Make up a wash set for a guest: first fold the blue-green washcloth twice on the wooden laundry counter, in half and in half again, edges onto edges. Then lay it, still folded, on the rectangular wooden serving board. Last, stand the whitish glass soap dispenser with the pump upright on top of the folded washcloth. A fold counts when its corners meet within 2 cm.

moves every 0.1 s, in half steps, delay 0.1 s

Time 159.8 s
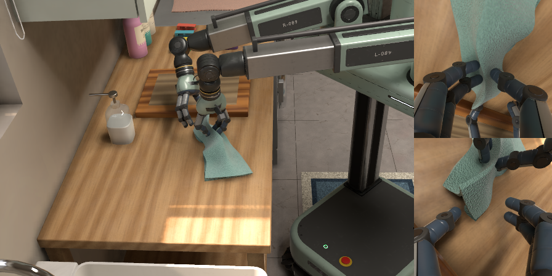C538 R471751587514573433444450434062t500460645i512539646m488538647e489701629 L485747570497599514407502464012t500519646i512487646m488493648e514686562

R511508480504512491500
R511508475
R510504473
R507502475499502498500
R505502476
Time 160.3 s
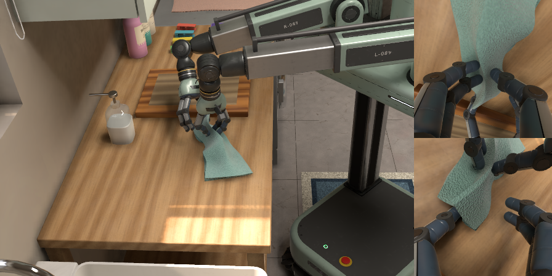C538 R473752582514574434438455436062t500460645i512539646m488538647e491702625 L485747570497599514407502464012t500519646i512487646m488493648e514686562

R502502480
R503500485
R501500490
hold
Rt500501500
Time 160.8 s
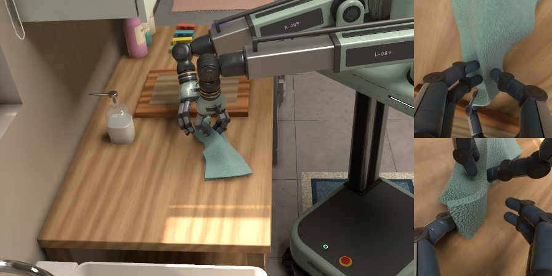C538 R473752579514573433437454437062t500459645i512539646m488538647e490702622 L485747570497599514407502464012t500519646i512487646m488493648e514686562

hold
Rt500501501
hold
R505500501493498499500t500512500i500488500m500488500
R506502503481498499500
R507502505468498497500t500513499i500488500m500488500
R506502503461498497500t500502499i500499500m500499499
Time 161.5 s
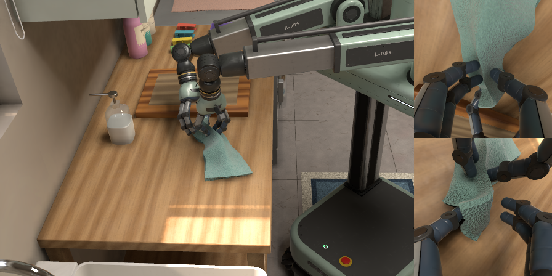C538 R473752579515569429437451439042t500470646i512530646m488529647e490706625 L485747570497599514407502464012t500519646i512487646m488493648e514686562

R504500502462496498500t500505499i500497500m500496499
R503502501467496503500t500501500i500500501m500499500
R501500502476496507500t500504500i500497500m500496500
R500498500486494508500t500506499i500495499m500495499
R498496501493494508500t500500501i500499499m500500501
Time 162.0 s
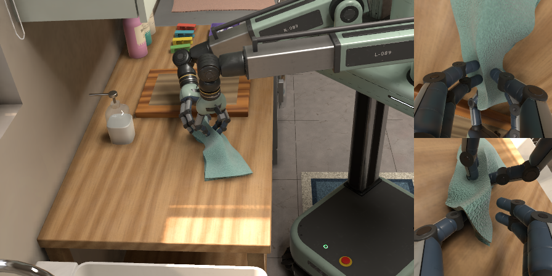C538 R473752579516551415439438451033t500475645i512526647m488524646e489713632 L485747570497599514407502464012t500519646i512487646m488493648e514686562

R499496503497492511500t500503500i500496500m500498500
R498494504498492513500t500500501i500500501m500500501
R498492504496492514500t500505499i500497500m500496499
R498494504497494511500t500498500i500500501m500500501
Rt500498500i500500501m500501500
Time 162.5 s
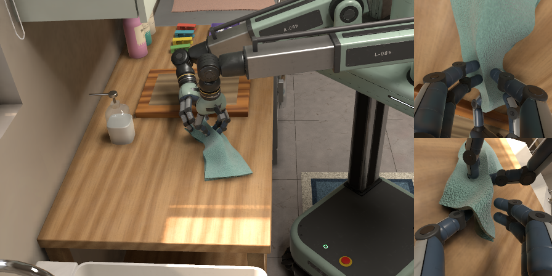C538 R472751580517550415448431449026t500479645i512523646m488522646e488713632 L485747570497599514407502464012t500519646i512487646m488493648e514686562

Ri500501500
hold
R502500499501500502500
hold
Rt500493500i500506500m500506500
R502500503506502499500t500482500i500518500m500518500
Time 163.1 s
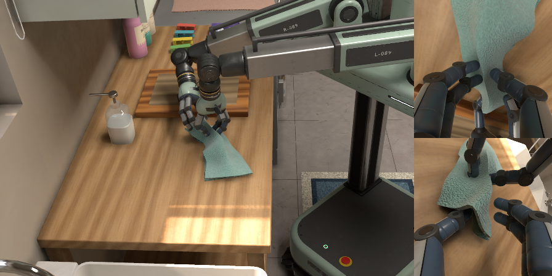C538 R472750580517550415450430449030t500476645i512523647m488523646e488713632 L485747570497599514407502464012t500519646i512487646m488493648e514686562

R502502508513504495500t500482500i500518500m500518500
R501504513519506494500
R500506516523508492500i500505500 L502498499
R500508516526510492500 L502494499
R499508514526510492500t500497500 L502490499
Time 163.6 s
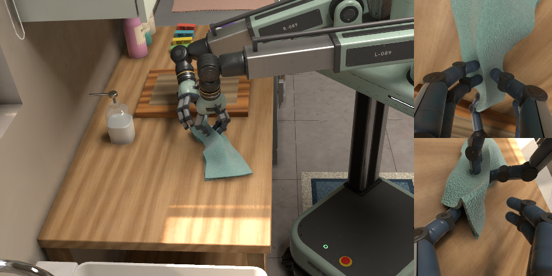C538 R471751583516560421444440443065t500460645i512542647m488542646e488708631 L485747570497599514407502464012t500519646i512487646m488493648e514686562

R497506511521510493500 L503486501
R495506507516508491500t500495501 L503482501
R495504503509508492500t500494501 L503478501
R495502499506506494500 L502474499
R495500496t500493500 L502476499
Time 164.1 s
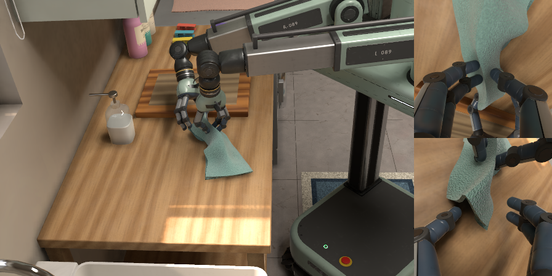C538 R470752584515567427438449441065t500459646i512542647m488542646e487705630 L485744570497599514407502464012t500519646i512487646m488493648e514683562

R495500496 L502480499
R495500496500500500500t500494500 L503486498
R497500495 L504490500
R498500497
hold
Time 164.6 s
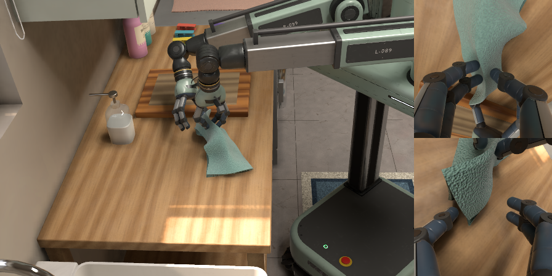C538 R469751584515567428436451441070t500455646i512542647m488542646e486705629 L485740570497599514407502464012t500519646i512487646m488493648e514680562

Rt500498500
Rt500499500 L502500499
hold
Rt500501500
R503502501497500502500 L502498499
Rt500501500 L502494499502498499500
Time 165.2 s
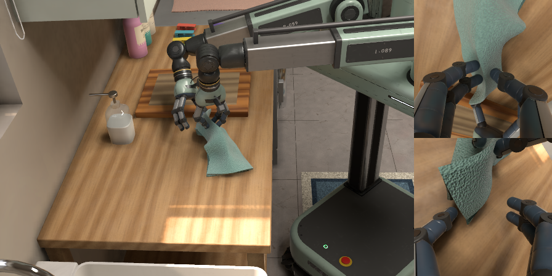C538 R469751583515567428436451441070t500455646i512542647m488542646e486705629 L485740570497599514407502464012t500519646i512487646m488493648e514680562

R503500501494500501500t500501500 L502488499504498500500
R501498502491500500500t500501500 L502484499510498501500
R502496503488500500500t500501500 L503482498515500503500
R502494503486500499500t500501500 L503482498521500504500
R502494503483500498500 L505484497525500504500
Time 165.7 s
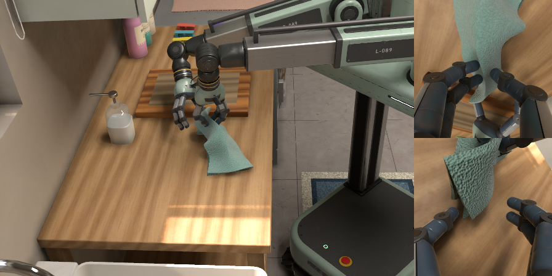C538 R469751584515563424436448444069t500456645i512542647m488542646e486707631 L485737570497598520407504464012t500519646i512487646m488493648e514678558

R502492503479500496500 L502486496528500505500
R503490505479500496500 L503490498528500505500
R501488506477500497500 L502494496526500506500
R501488506479500496500 L503498498521500504500
R501490506482500497500 L503500498516498504500
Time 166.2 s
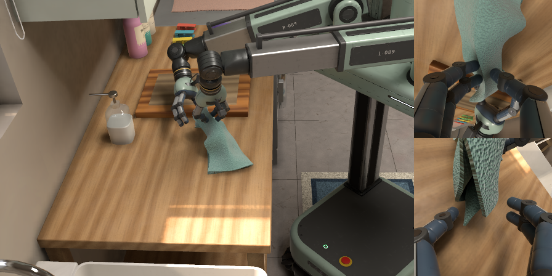C538 R469749585517551416435442452068t500456645i512542647m488542646e485711636 L485734570493592538407508465011t500518645i512487646m488493648e516679549

L503500498511500503500
L503500498
R502500499497500499500
R502500499
hold
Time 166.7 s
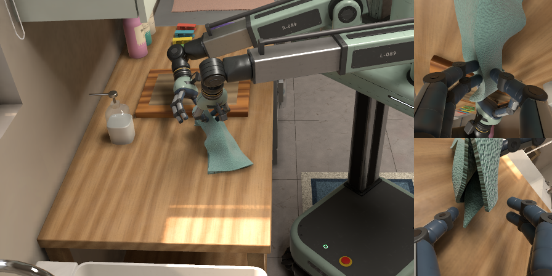C538 R469747585517545412434440456068t500456645i512542647m488542646e484713638 L485734569492590544407508465011t500518645i512487646m488493648e516680547

hold
R505498493501492502500t500512500i500488500m500488500
R505498485501484502500
R504494479499476503500t500512500i500488500m500488500
R503488477498470504500t500502500i500498500m500498500
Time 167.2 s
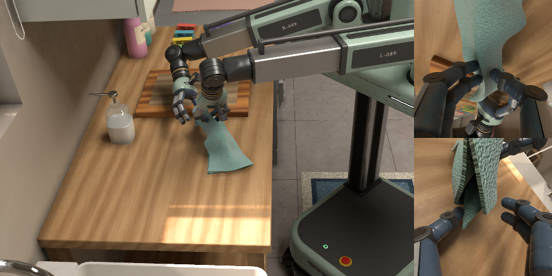C538 R469747583523545414437439451046t500468646i512531647m488531647e481712636 L485734569492590543407508465011t500518645i512487646m488493648e516680547

R501482481495472507500t500506499i500495499m500496499
R499480487493474508500t500502500i500498500m500499500
R501476493493482508500t500505499i500496499m500496499
R501474497493488508500t500501500i500499500m500499500
R505474501492498509500t500504499i500497499m500497500
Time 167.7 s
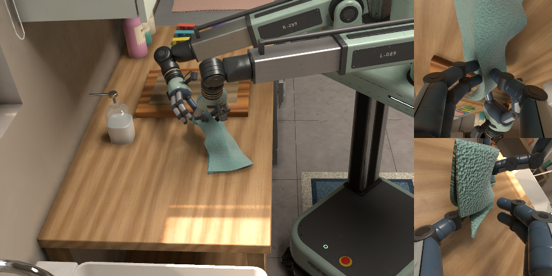C538 R469742581535543417450434444038t500472645i512527646m488528646e474710632 L485734569492590543407508465011t500518645i512487646m488493648e516680547

R509476504492506509500t500501500i500499500m500500501
R515480505493514511500t500504500i500497500m500497500
R517482506493520511500t500501500i500499500m500499500
R521482504494520513500t500499501i500501501
R521484504495520512500t500497501
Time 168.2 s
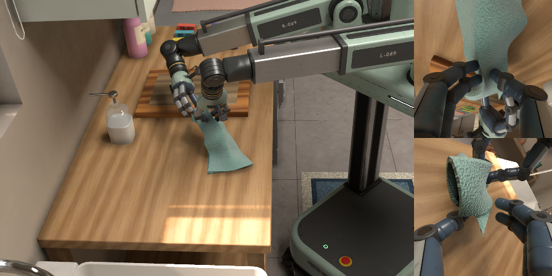C538 R471738582524541412450427453034t500474645i512525646m488526646e483707635 L485734569492590543407508465011t500518645i512487646m488493648e517680547

R515488503i500501500
hold
hold
hold
hold
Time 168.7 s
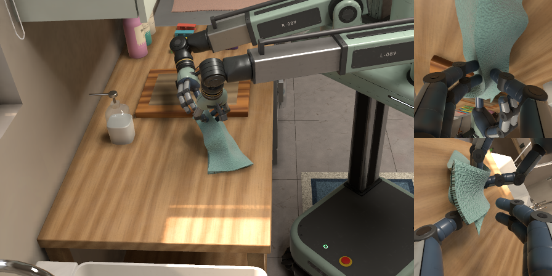C538 R472736582518541410450425456037t500472646i512526646m488526646e488706636 L485734569492590543407508465011t500518645i512487646m488493648e516680547

hold
R503506498
R502512499499500503500
R500516500
R500516500499498505500
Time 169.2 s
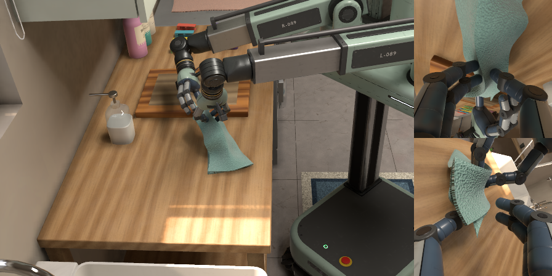C538 R472738582517541410451425456037t500472646i512526646m488526646e488707636 L485734569492590543407508465011t500518645i512487646m488493648e516680547

R500516500499498505500t500501499
R500514500499498507500
R502512499
R502508499500498504500
hold
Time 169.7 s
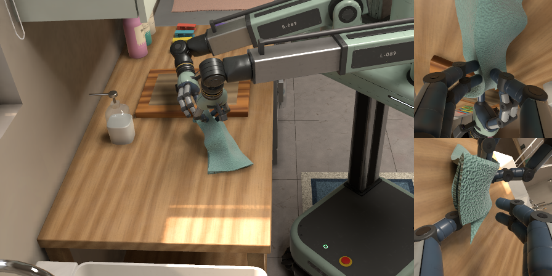C538 R472741582517541410454423456036t500473645i512526646m488526646e487709636 L485734569492590543407508465011t500518645i512487646m488493648e516680547

hold
hold
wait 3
R500506500501502495500t500491500i500509500m500509500
R497510502504504491500t500488500i500512500m500512500
R493516504505506485500
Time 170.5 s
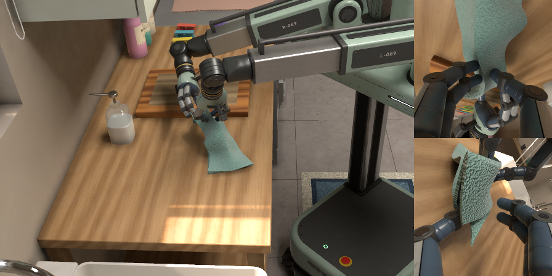C538 R471741582517541411453424456049t500466645i512532646m488532646e487710636 L485734569492590543407508465011t500518645i512487646m488493648e516680547

R491520508508508482500i500506500
R487524510510510481500
R485526511510510481500
R483524510509508483500
R483520507506508487500
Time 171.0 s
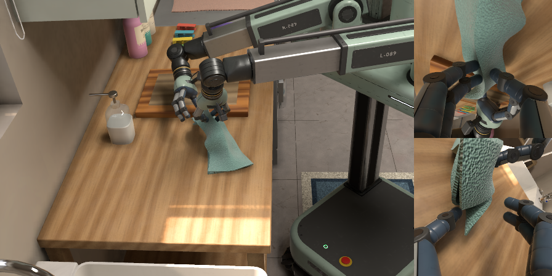C538 R468746584518544412440434455059t500461645i512538646m488537646e483712637 L485734569492590543407508465011t500518645i512487646m488493648e516680547

R489512504
R494508501502502496500
hold
hold
hold
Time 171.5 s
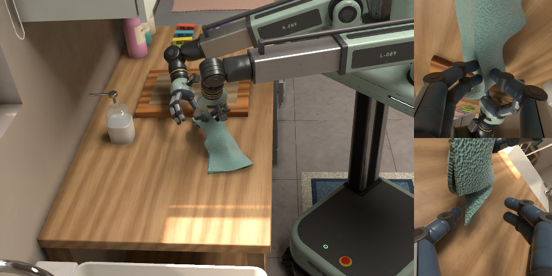C538 R466748585518545413437437455059t500461645i512538646m488537646e481713637 L485734569492590543407508465011t500518645i512487646m488493648e516680547

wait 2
R508496493498490508500t500505500i500495500m500495500
R514492485495478515500
R519486477493470520500i500495500m500495500
R522484478491466524500t500504500i500495500m500495500
R521480484489468525500t500504500i500495500m500495500
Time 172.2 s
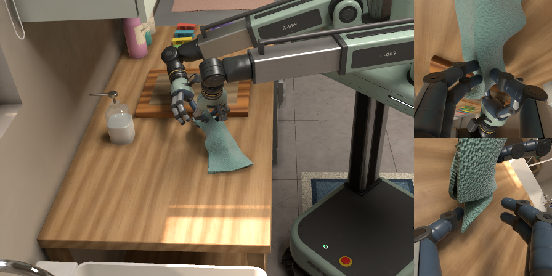C538 R469746582526544414451430449049t500466645i512532647m488532646e479712634 L485734569492590543407508465011t500518645i512487646m488493648e516680547

R518478492487470526500t500504500i500495500m500495500
R515478498488476523500t500504500i500495500m500495500
R511480503488484523500t500504500i500495500m500495500
R507484508489492520500t500504500i500495500m500495500
R504486511489498518500t500504500i500495500m500495500
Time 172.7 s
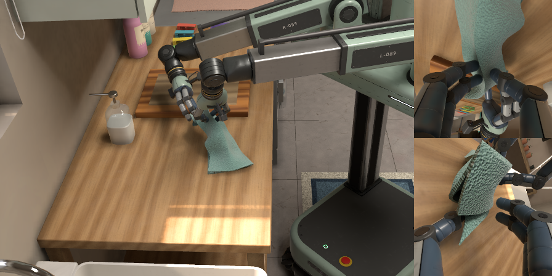C538 R471742581532542415472419449035t500473645i512525647m488525646e478710633 L485734569492590543407508465011t500518645i512487646m488493648e516680547

R503490510492502514500t500504500i500495500m500495500
R503492510495506512500t500504500i500495500m500496500
R504496507498506508500t500504500i500495500m500495500
R506500506499506505500t500504500i500495500m500496500
R505502504t500504500i500495500m500496500
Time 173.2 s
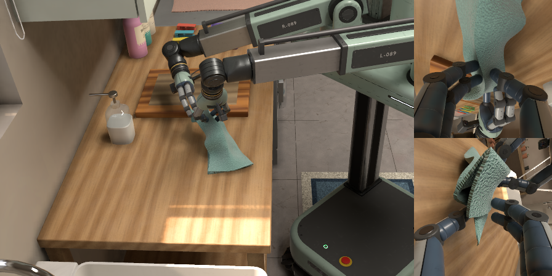C538 R471740583526541413478415453022t500479645i512518647m488518646e482709636 L485734569492590543407508465011t500518645i512487646m488493648e516680547

R505504504t500504500i500495500m500495500
R504504502t500504500i500495500
R504504502t500504500i500495500m500495500
Rt500504500i500494499m500495500
Rt500504500i500493499m500495500
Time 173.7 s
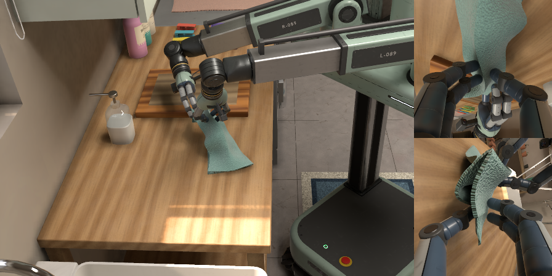C538 R472741584525541412477414453012t500483645i512513647m488511647e482709637 L485734569492590543407508465011t500518645i512487646m488493648e516680547

Rt500505500i500493499m500495500
Rt500505500i500493499m500495500
Rt500506500i500492499m500495500
Rt500501499i500496498m500494499
Rm500493499
Rt500506498i500492497m500496498
